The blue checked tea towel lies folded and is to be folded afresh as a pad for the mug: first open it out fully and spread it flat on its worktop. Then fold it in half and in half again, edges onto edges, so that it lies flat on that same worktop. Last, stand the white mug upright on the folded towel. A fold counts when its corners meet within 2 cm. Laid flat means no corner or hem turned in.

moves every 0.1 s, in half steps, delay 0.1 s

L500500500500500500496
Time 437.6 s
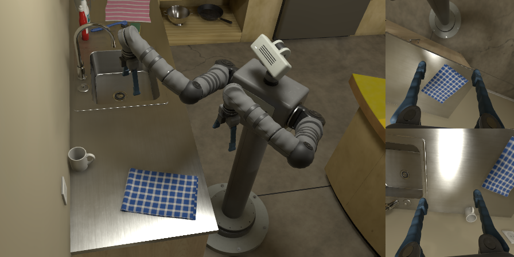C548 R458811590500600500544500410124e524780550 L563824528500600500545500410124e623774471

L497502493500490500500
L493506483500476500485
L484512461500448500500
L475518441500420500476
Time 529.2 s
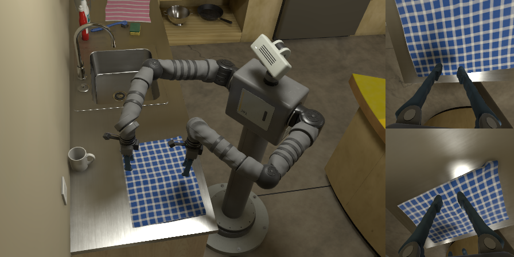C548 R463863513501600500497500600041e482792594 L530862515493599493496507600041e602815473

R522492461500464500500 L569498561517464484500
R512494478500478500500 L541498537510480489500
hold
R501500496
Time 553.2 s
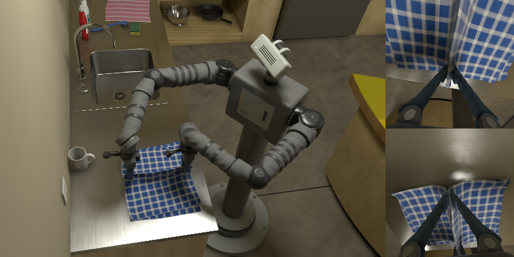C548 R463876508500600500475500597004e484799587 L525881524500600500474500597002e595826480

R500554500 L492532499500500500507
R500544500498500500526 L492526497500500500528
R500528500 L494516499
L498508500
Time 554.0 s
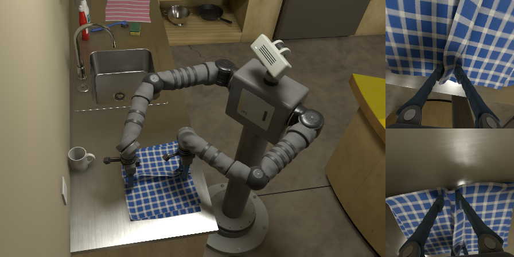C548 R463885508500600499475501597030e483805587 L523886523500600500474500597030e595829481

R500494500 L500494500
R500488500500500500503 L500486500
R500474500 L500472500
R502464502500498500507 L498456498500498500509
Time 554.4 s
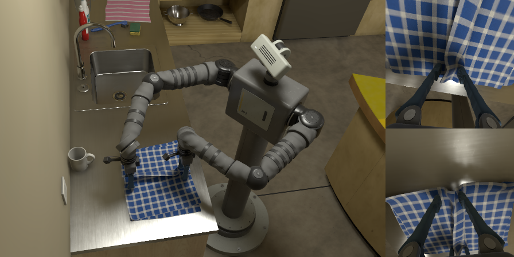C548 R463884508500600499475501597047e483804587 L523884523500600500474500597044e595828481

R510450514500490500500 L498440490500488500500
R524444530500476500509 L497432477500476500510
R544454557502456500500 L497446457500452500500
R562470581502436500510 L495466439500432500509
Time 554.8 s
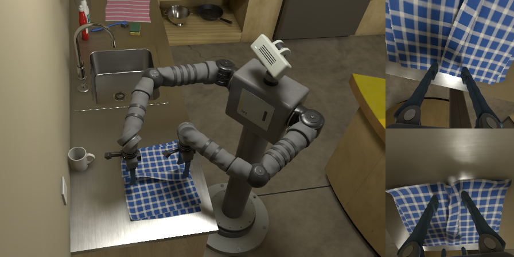C548 R465877510500600499468501595063e482800590 L523876521500600500467500594063e594823480

R576486599502420500500 L494488424500416500500
R583494606500412500509e481472608 L495498418500408500509e522498479
R584500610500408498500 L495504416500406500500
R586506611502406498508 L493508416500404500508
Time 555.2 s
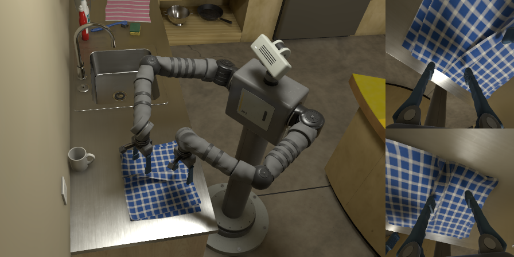C548 R477874526499600499430500572082e479795606 L522873509500600500428500569081e597822477

R584514608502404498500 L493516418500404500500e516508486
R585522606502400498507 L493526418500404498507e516504488
R583528604502398498500 L494532420500404498500
R579530602502400498503 L494532424500408500504
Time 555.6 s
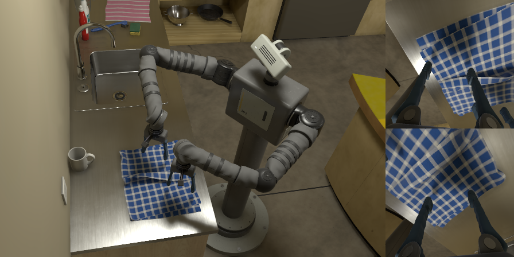C548 R491876543499600499403499525097e477793622 L521876495500600501402500521097e600823475

R564526585502416498500 L496528437498422500500e509512495
R549520562502438498500 L498520451498442500500e507502495
R529512537502464498500 L498512471498466500500e503494496
hold
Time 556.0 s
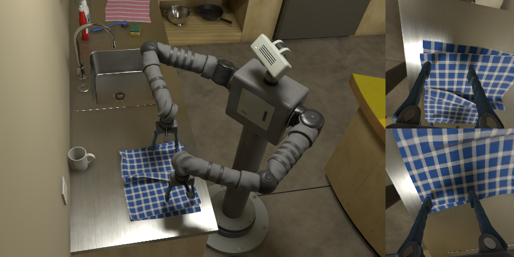C548 R502880557499600499403499477100e477795635 L520880485500600501403501476101e602824474

hold
hold
hold
R500510500 L498510500
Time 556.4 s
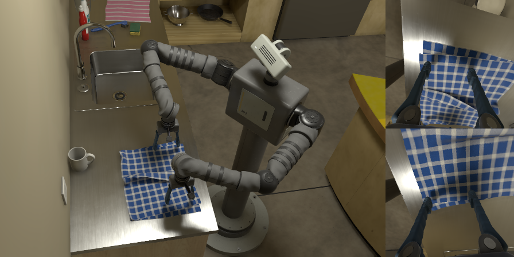C548 R502880558500600500403500475100e478795635 L520880484500600501403500474101e602824474

R498522502 L498520498
R495536503500500498500 L498534498
R495542503 L498542498
R497538506 L499538496
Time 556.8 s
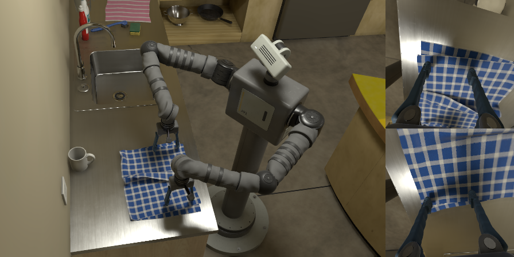C548 R502884558500600500403500475100e477796635 L520884484500600500403500475101e602825474

R497528508 L501528492
R496516514 L502514486
R495506519 L507508481
R494504525 L506504477
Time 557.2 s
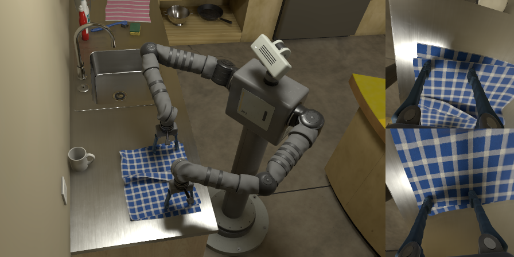C548 R501888559500600500403500475100e477799635 L520888483500600500403500475101e602828474

R493504529 L506502475
R494504523 L506502477
R495504519 L505502481498500500500
hold
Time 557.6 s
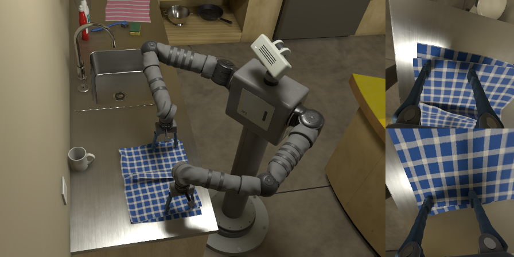C548 R500888563500600499403500475100e478800641 L521888479500600500403500475101e604828473

hold
hold
hold
hold
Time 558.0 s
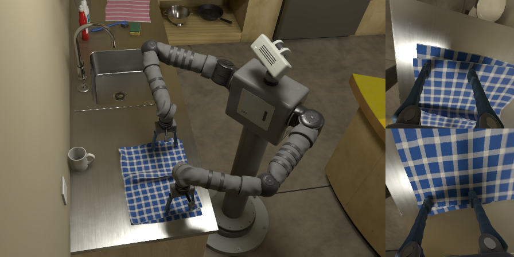C548 R500888564500600500403500475100e478800641 L521888478500600500403500475101e604828473

R497504506 L501502496
R495504507 L499504492500502500500
R490504511500498500500 L501504484500504500500
R488504514 L499504478500506500500
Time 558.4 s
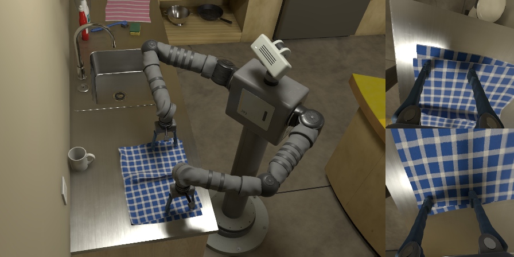C548 R500888565500600500403500475100e478800642 L521888478500600500403500475101e604828473

R485504516502496500500 L500504474500508500500
R483504518502496500500 L498504473500508500500
R483504516 L498504473500508500500
R483504516500498500500 L498504473500506500500
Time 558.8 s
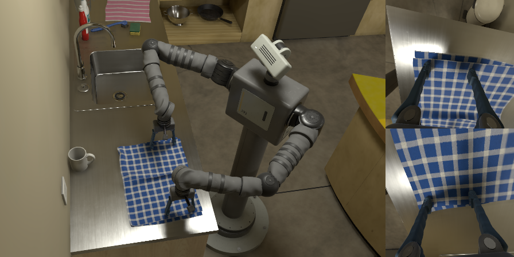C548 R497888567500600500404500472100e478800645 L521888473500600500402500480101e604827473

R486504514500498500500 L499504478500506500500
R488504510e501514516 L501504482
R493506507 L500504488
hold
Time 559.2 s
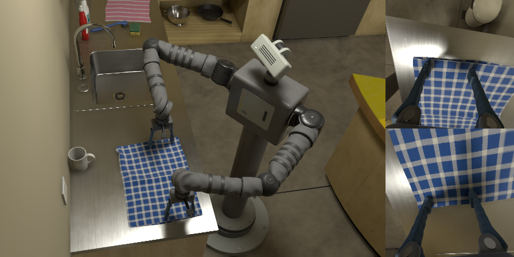C548 R495888569500600500404500472100e479801648 L521888471500600501402500482101e604826473

hold
hold
R498496502 L500496498
R494488497500502500497 L500488502498504500497
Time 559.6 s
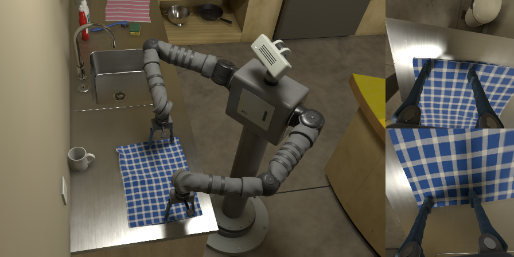C548 R495888569500600500404500472100e479802648 L521888470500600501402500482101e604826473

R483474481500514500500 L502474514498512500500
R468460459500530500493 L503462533500526502492
R448454429502552500500 L506456554500542500500
R432452406502568500495 L507456570500554500496
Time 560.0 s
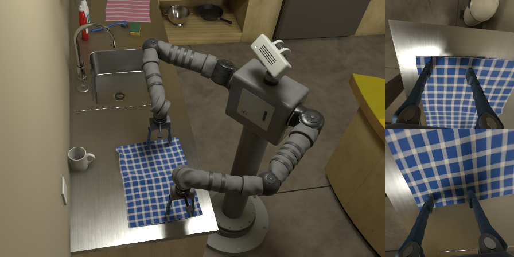C548 R492884565500600500402500481093e479801647 L521884473500600500400500491093e604824472

R422454391500578500500 L507458582500562500500
R419458386500584502495 L508462588500568500495
R424468381500588502500 L509470595500574500500e491480505
R428480377500592502495 L510482605500582498494e486486510
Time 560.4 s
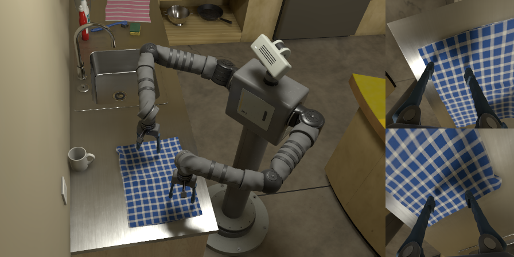C548 R479876548501600501403501525083e477797632 L522877486499600499403500526084e605819471

R437496373500596502500 L510496617500592498500
R444510370499600504494 L512508627500602498495
R448520368499602504500 L514516630500606498500
R451522371499600504500 L514518628502602498500
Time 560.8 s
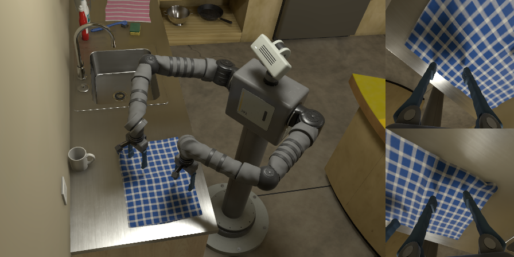C548 R469876527501600501431500572072e477798611 L524877506500600499430501571073e602817473

R460520393497584504500 L512514607502586498500
R470516418497562504500 L508510580502564500500
R483510455497536504500 L505506547502538500500
R491506478500518502497 L503504523502518500497
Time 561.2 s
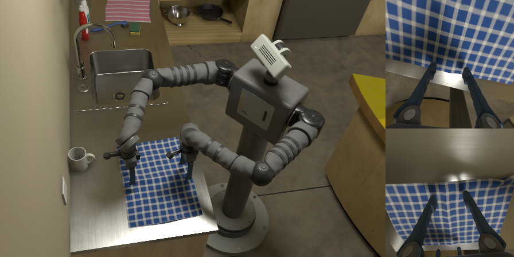C548 R462879510501600501470499595072e482802591 L526879523500600499470501596073e597815478

R497502493
L500500502
hold
R500500500498498502497
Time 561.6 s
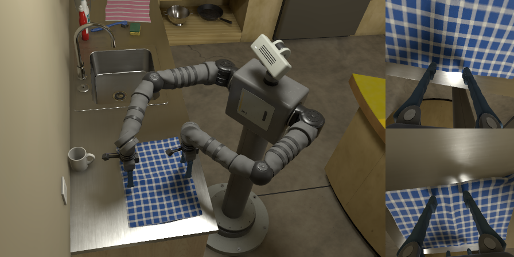C548 R462879508500600501475499597069e483803588 L526879524500600500475500597070e596815478

hold
R500500500500500500500
hold
hold
